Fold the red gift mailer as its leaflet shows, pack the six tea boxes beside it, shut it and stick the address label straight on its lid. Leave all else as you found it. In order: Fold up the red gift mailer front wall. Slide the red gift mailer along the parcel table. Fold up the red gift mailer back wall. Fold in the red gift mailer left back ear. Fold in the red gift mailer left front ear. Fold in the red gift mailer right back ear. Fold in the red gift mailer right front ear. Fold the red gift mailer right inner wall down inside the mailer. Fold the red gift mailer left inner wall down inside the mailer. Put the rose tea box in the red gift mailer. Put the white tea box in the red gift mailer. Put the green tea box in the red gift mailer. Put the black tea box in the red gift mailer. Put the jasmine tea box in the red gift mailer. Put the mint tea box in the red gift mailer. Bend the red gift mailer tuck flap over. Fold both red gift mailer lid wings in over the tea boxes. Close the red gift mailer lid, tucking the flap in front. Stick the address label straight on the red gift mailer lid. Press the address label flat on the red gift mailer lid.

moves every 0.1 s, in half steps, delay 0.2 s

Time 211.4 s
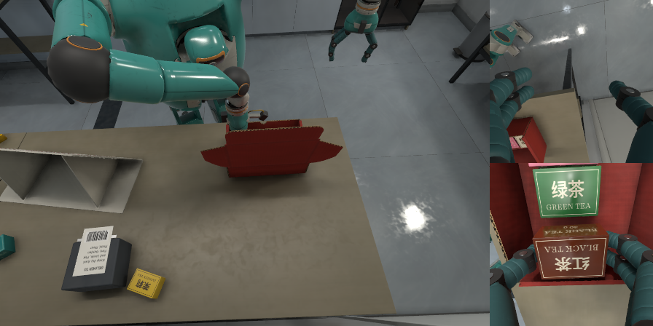C559 R490655362500600501507501400063t500460645i512540646m488540646e437559326 L581629429500600500598500480088t500553645i512448647m488448647e572550500

R499520502
R499540502
R501544502
R506536502e517520507
R506526502
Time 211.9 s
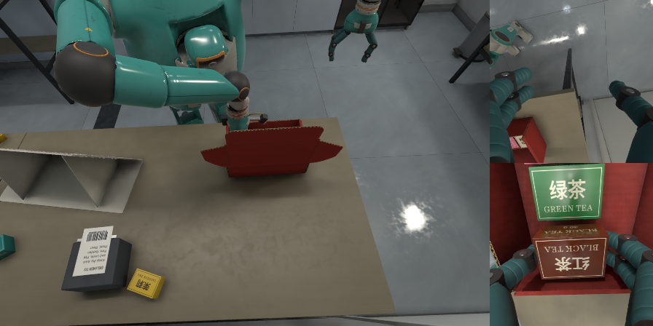C559 R490660362500600500507500400063t500460645i512540646m488540646e438562326 L581629429500600500598500480088t500553645i512448647m488448647e572550500

R504516501t500516498i500487499m500487499
R502508499t500505500i500496500m500496500
R501502496t500499500i500501500m500501500
Rt500498500i500502500m500502500
Rt500498500i500504500m500504500
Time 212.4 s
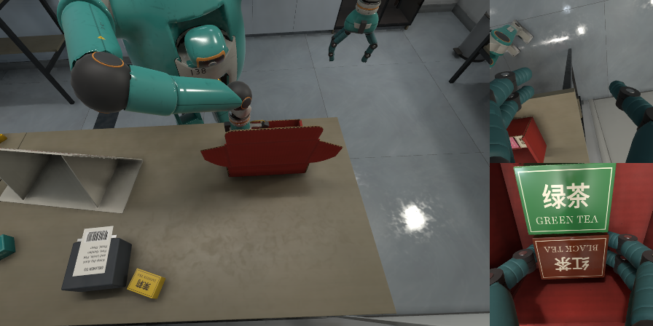C559 R492666362500600501507501400064t500459645i512540646m488540647e440566327 L582629429500600500598500480088t500553645i512448647m488448647e572550500

Rt500498500
Rt500498500
R500498500t500498500
R500490500t500498500i500501500m500501500
R500476500
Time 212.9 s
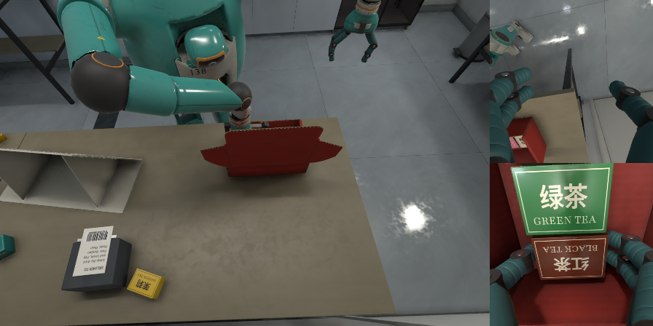C559 R492666362500600500507500400071t500456645i512544647m488544647e440566327 L582629429500600500598500480088t500553645i512448647m488448647e572550500

R501450498
R499428496
R495418497
R485424496499502502500
R453452489499508502500
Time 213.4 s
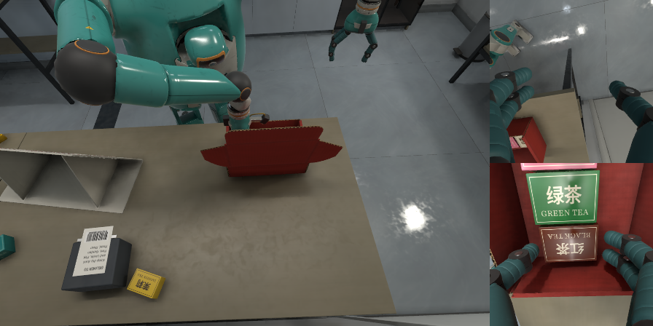C559 R492656361501600500507500400074t500454645i512545647m488544647e437559326 L582629429500600500598500480088t500553645i512448647m488448647e572550500

R424480482500516500500i500501500m500501500e428470483
R409490477500520500500
R407490477502520501500t500499500
R407492477502520501500i500501500m500501500
R410494474499520502500e405488499
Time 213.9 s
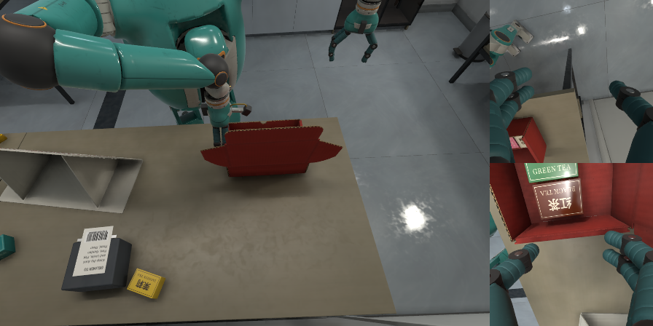C559 R477644358501600500496500400074t500454645i512545647m488545647e421549323 L582630429500600500598500480088t500553645i512448647m488448647e572550500

R421496464499524502500i500501500m500501500
R431498455499526502500t500499500i500501500m500501500
R435502449501526502500
R438500446500528500500i500501500m500501500
R437502448500528500500e421498522
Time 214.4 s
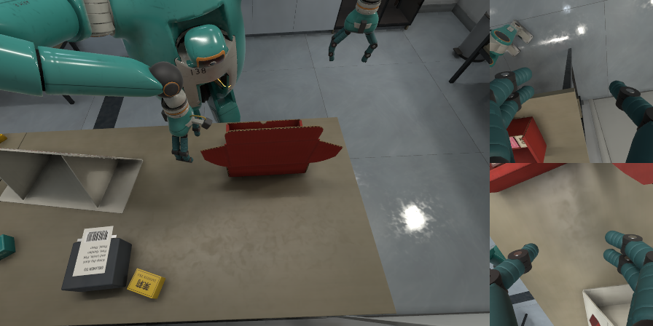C559 R454643349500600500475500403076t500453645i512546647m488546647e394547323 L581629429500600500598500479088t500553645i512448647m488448647e572550500

R444502448499528502500
R464500443496530501500
R484500438492534498500t500499500i500501500m500501500
R492504436490536497500
R494504436490536497500
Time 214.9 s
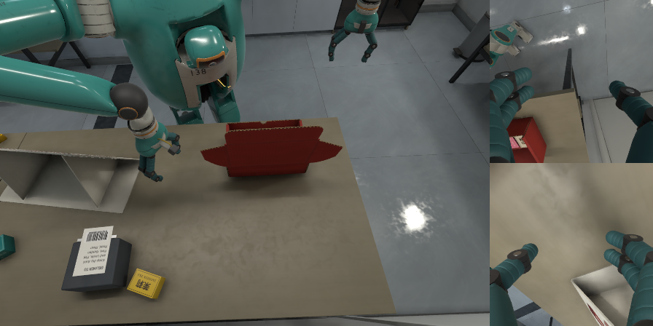C559 R439643334500600499450500414077t500452645i512546647m488546647e374547328 L581629429500600500598500480088t500553645i512448647m488448647e572550500

R494502436490536497500
R495500434490538497500t500499500i500501500m500501500
R494502436490536497500
R496504437490536497500e509498496
R498504437488536497500
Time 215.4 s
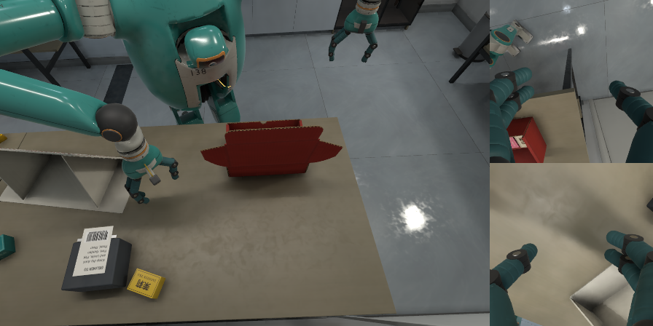C559 R437643316501600491423495436079t500451645i512547647m488547647e371549329 L582629429500600500598500480088t500553645i512448647m488448647e572550500

R498504439486534496500
R497506441487534494500
R497506441487534494500
R498506439488536497500
R498506439488536497500
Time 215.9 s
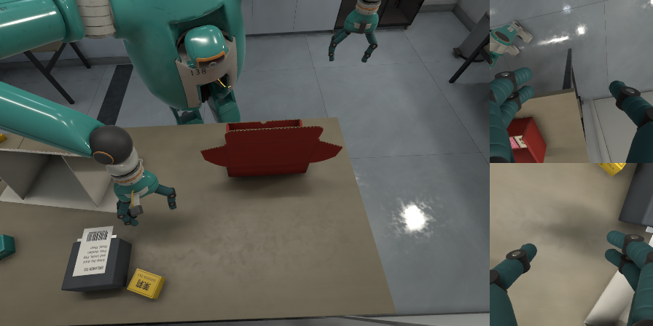C559 R436644300500598481407493463080t500451646i512548647m488547647e374550328 L582629429500600500598500480088t500553645i512448647m488448647e572550500

R497504441486534496500
R497504441487534494500
R497506441487534494500
R497506441486534496500e530506489
R498506439486534496500
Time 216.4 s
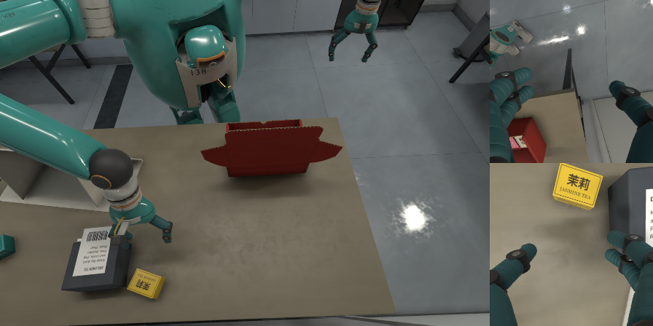C559 R436646283496596471400495496080t500451645i512548647m488548647e379553325 L582629429500600500598500480088t500553645i512448647m488448647e572550500

R499504444488532497500
R499504466492520498500
R499500489
hold
R500500500500500500500
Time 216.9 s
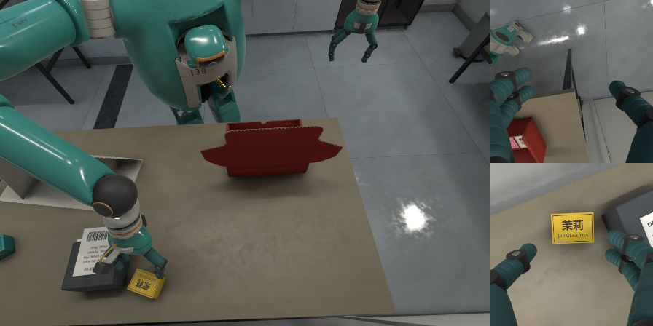C559 R435647267489592463404500528080t500451645i512548647m488548647e386555322 L582630428500600500598500480088t500553645i512448647m488448647e572550500

hold
hold
R495534486t500501500
R489566470
R490574468
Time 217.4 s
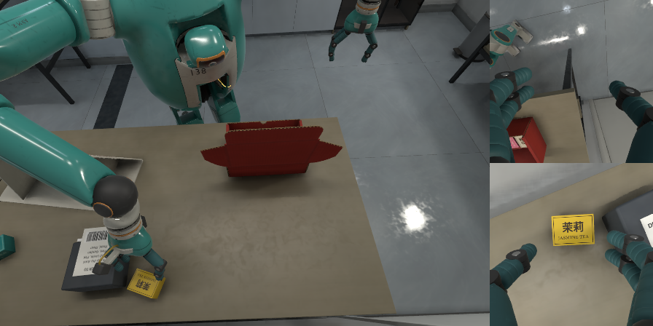C559 R435647267489592463404500529080t500451645i512548647m488548647e386556322 L582629429500600500598500480088t500553645i512448647m488448647e572550500

R492560475
R495544482
R495532488
R494520492i500501500
R495508497
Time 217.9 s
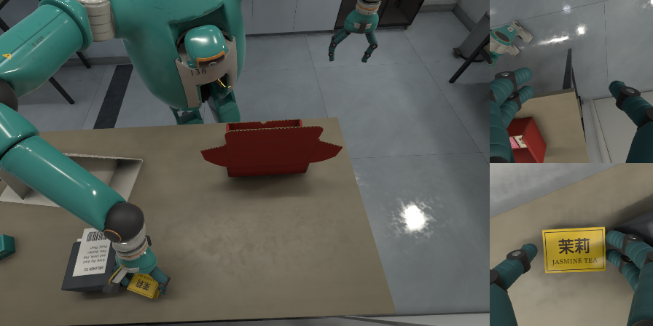C559 R433663261489592463404500529079t500452645i512547647m488548647e391566319 L582629428500600500598500480088t500553645i512448647m488448647e572550500

Ri500502500
Rt500504500i500496500m500496500
Ri500495500m500495500
Rt500504500m500495500
Rt500503500i500495500m500495500
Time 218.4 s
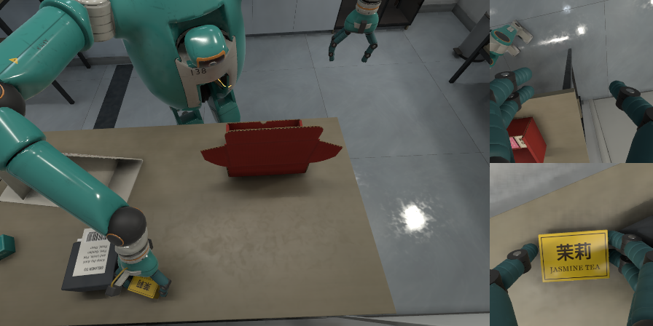C559 R433666260489592463404500529075t500453645i512544647m488546647e392568319 L582629429500600500598500480088t500553645i512448647m488448647e572550500

Rt500504500m500495500
Rt500501500i500499500m500499500
Rt500508499i500495499m500495499
Rt500516498i500489498m500489499
Rt500521497i500484498m500485498
hold
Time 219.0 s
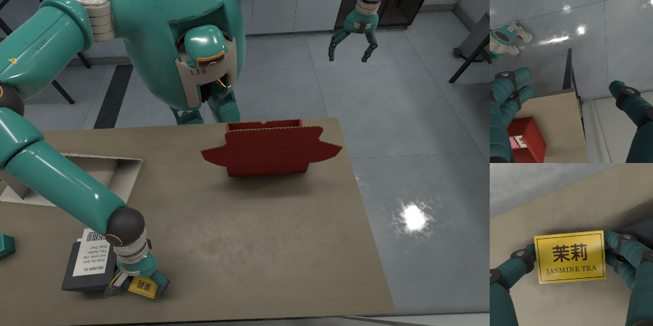C559 R432666259489592463404500529066t500457645i512540647m488541646e392568319 L581629429500600500598500480088t500553645i512448647m488448647e572550500

Rt500522496i500482497m500483497
Rm500483498
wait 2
R505486505
R510472515
R516454531e492462506
R518446542
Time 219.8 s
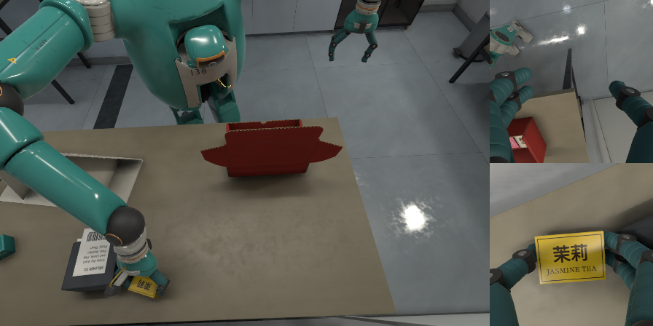C559 R433665260489592463404500529064t500459645i512539646m488540646e391567319 L582629428500600500598500480088t500553645i512448647m488448647e572550500

R513462530
hold
hold
hold
R503492534505496497500
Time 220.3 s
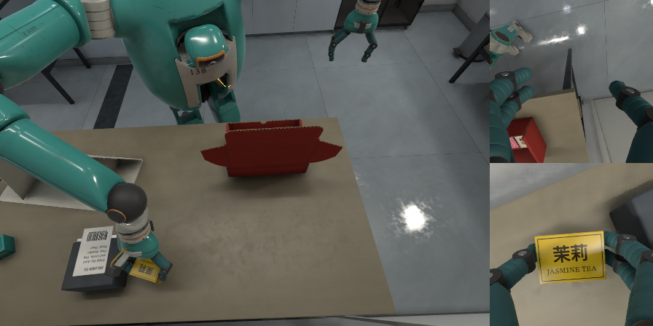C559 R436655267489592462404500529064t500459645i512539646m488539646e389560321 L582630429500600500598500480088t500553645i512448647m488448647e572550500

R506486570510490494500
R507484581512488495500
R507486581514490495500
R508486579514490495500
R508486579514490495500e478480511
